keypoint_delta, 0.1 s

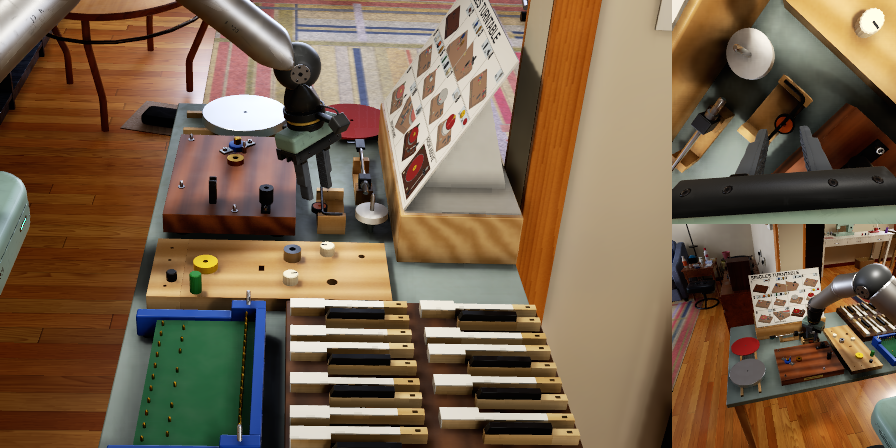R 6 848 1544, 17 98 1, -66 12 -74, 37. Base. Camera 1673, 2 51 86, 100 -5 0

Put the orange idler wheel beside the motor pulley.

R485502497501497511530496492 B500500500
